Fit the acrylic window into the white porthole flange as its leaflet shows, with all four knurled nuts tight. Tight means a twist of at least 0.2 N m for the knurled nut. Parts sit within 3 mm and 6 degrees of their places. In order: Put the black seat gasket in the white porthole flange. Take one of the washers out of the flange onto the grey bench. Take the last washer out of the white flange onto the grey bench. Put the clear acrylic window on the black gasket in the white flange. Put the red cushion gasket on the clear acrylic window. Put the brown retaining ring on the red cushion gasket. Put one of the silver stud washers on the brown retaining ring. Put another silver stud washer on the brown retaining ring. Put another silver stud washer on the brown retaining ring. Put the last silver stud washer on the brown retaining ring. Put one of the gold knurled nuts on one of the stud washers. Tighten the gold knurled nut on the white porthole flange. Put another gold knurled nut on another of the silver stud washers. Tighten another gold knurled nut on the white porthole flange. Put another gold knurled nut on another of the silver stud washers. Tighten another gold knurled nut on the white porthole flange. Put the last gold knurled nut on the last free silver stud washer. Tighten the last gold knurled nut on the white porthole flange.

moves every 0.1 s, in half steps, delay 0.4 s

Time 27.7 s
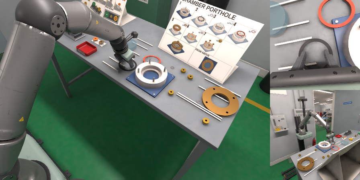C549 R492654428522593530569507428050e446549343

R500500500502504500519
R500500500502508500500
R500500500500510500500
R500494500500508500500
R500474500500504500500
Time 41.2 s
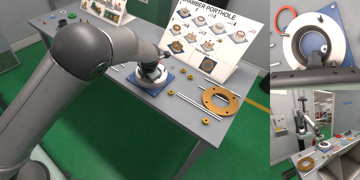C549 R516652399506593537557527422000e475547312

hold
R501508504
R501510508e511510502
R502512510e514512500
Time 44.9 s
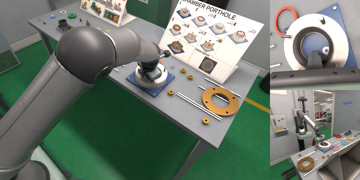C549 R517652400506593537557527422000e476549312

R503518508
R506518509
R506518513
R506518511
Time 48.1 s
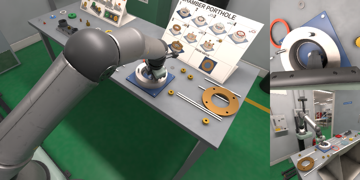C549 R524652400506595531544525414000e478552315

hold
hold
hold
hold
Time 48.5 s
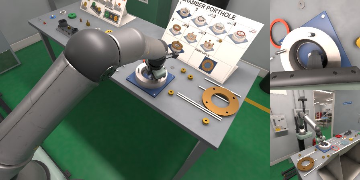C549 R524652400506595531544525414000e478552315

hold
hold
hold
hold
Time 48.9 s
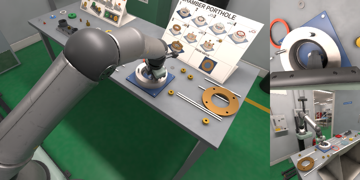C549 R523652400506595531544525414000e478552315

hold
hold
hold
hold
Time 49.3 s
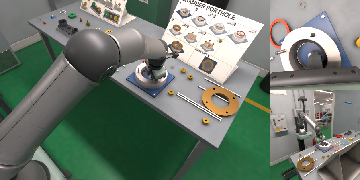C549 R523652400506595531544526414000e478552315

hold
hold
hold
hold
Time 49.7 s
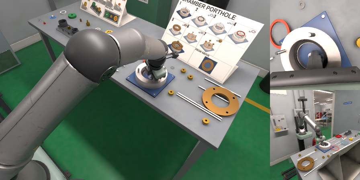C549 R524652400506595531544526414000e478552315

hold
hold
hold
hold
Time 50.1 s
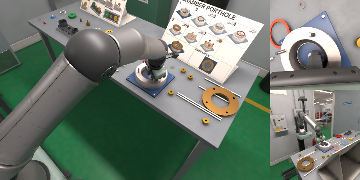C549 R523652400506595531544526414000e478552315

hold
hold
hold
hold
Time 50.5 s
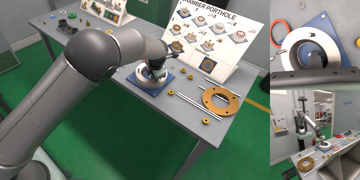C549 R523652400506595531544526414000e478552315

hold
hold
hold
R505496491
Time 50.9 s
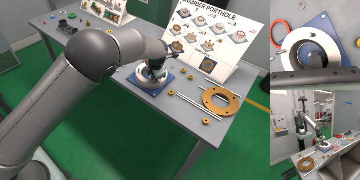C549 R523652400506595531544525414000e478552315

R503492493
R503492491
R502492489
R501496494
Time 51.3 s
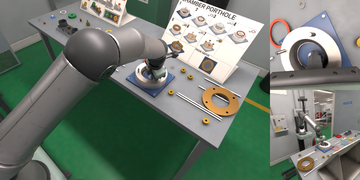C549 R523652400506595531544525414000e477552315

R500498498
hold
hold
R502506498
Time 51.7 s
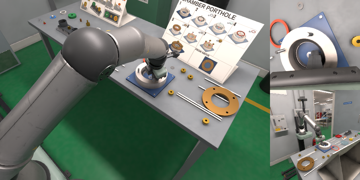C549 R524650398506595530544524413000e477551314

R501510496
R502510498
R500508500
R500508502
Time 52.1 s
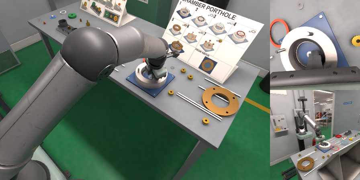C549 R524651398506595530544524413000e477551315

R500510502
R499512504
R499512506
R497514509
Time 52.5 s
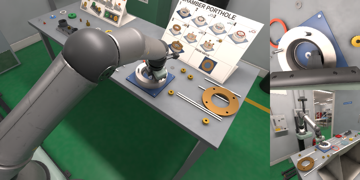C549 R524652398506595530544524413000e477551315

R497516509
R498516511
R498518511
R498516511
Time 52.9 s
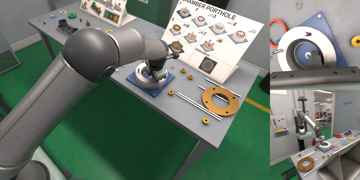C549 R524652398506595529544524413000e477552315

R500518512
R500518514
R503518516
R507516517
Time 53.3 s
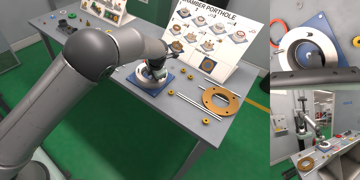C549 R524652399506595529544523413000e477552316

R509518519
R511518516504500499500
R511514514
hold
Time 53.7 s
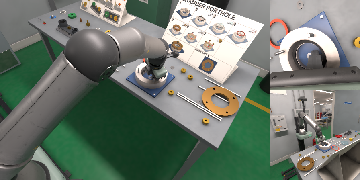C549 R524652400506596528544523413000e478553317

hold
hold
R505504507
R503494504
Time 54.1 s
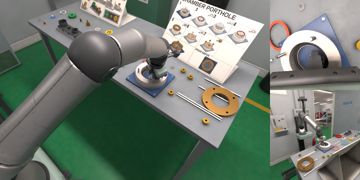C549 R525652401505596529544523413000e479555318

R498488498504496497500
R495486493504492497500
R494492489506484499500
R492496487508478499500
R494500489506480497500e519502466
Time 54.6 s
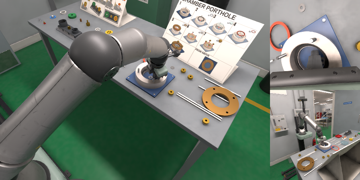C549 R525652402506595529544524414000e478553316

R495504493504486497500e518508475
R497510496e515508483
R500510498e513510492
R500510500
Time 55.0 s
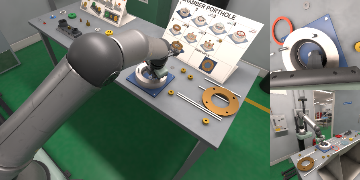C549 R524650399503594534555527421000e481553310

R500510500
R500512500
R500514500
R500516502
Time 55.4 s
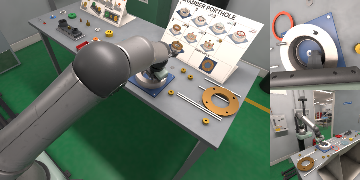C549 R523652399502594535559527424000e483554308

R499518504
R499518506
R499518508
R500518510500500502500
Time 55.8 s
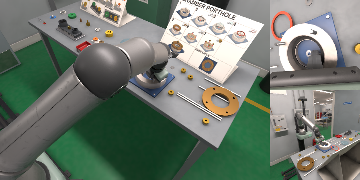C549 R523652398503593535559527424000e483555308

hold
R498520512
R498520512
R498518512
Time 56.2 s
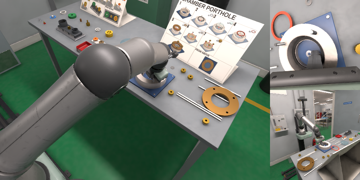C549 R523652399502594535559527424000e484555308

R496518515
R497518517
R496518513
R496518513
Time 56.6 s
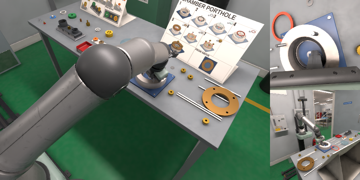C549 R523652400502594535559527424000e484556309

R496518513
hold
hold
hold
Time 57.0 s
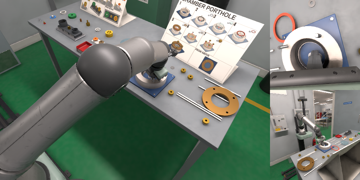C549 R523652402502594535559527424000e484556310

R498504502
R500488502498500500500
R500468500494502501500
R500456498488508502531
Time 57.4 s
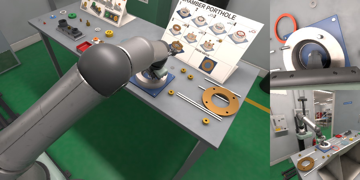C549 R523652403502593536559528424000e484557311

R496466499483528509500
R492480501482550515500
R490490504482560515500
R488496504482562513500
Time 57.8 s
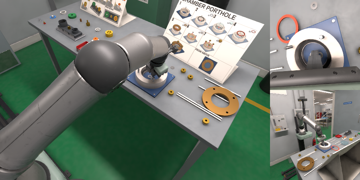C549 R523646403502595531556524421000e481554312

R489498506484564511500
R489498506483564509500
R490498504483560507500
R490498504485556505500
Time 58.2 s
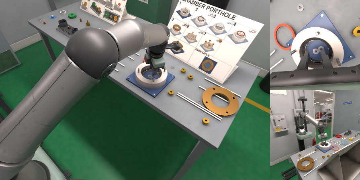C549 R521643403501599517516517403031e476554321

R492498503488546502500
R494498503492532501500
R498500500494516501500
hold
